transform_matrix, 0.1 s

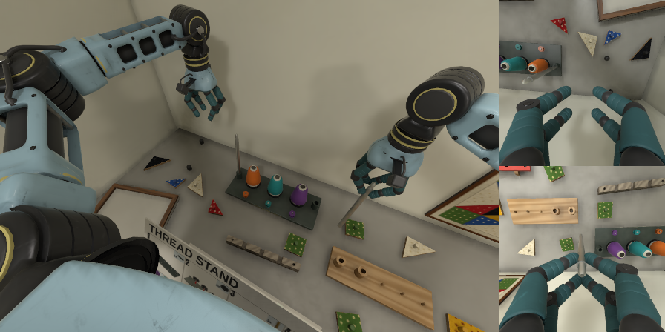R 468 -85 259, -1 0 -100, -1 100 0, 5, tips 19 -11 129, 19 10 129, -19 4 131, -19 -6 131. L 510 394 276, 0 0 -100, -10 100 0, 29, tips 19 23 131, 19 -22 131, -19 -22 131, -19 22 131. Base. Head 28 50. Camera 122 38 629, 56 30 -77, 47 -88 0
right matrix: -1.000 -0.014 -0.010 0.468 -0.014 1.000 0.001 -0.085 0.010 0.002 -1.000 0.259; gripper: 0.005; thumb: 0.019 -0.011 0.129; index: 0.019 0.010 0.129; middle: -0.019 0.004 0.131; ring: -0.019 -0.006 0.131
left matrix: -0.995 -0.098 -0.002 0.510 -0.098 0.995 -0.003 0.394 0.002 -0.002 -1.000 0.276; gripper: 0.029; thumb: 0.019 0.023 0.131; index: 0.019 -0.022 0.131; middle: -0.019 -0.022 0.131; ring: -0.019 0.022 0.131
base: 0.000 0.000 0.000
head: 0.492 0.876

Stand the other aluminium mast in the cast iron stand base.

right matrix: -1.000 -0.014 -0.006 0.492 -0.014 1.000 0.009 -0.055 0.006 0.009 -1.000 0.257; gripper: 0.000; thumb: 0.019 0.009 0.118; index: 0.019 -0.021 0.110; middle: -0.019 -0.030 0.105; ring: -0.019 0.028 0.105
left matrix: -0.995 -0.098 -0.002 0.510 -0.098 0.995 -0.003 0.394 0.003 -0.003 -1.000 0.276; index: 0.019 -0.023 0.131; middle: -0.019 -0.022 0.130; ring: -0.019 0.022 0.130
head: 0.489 0.876
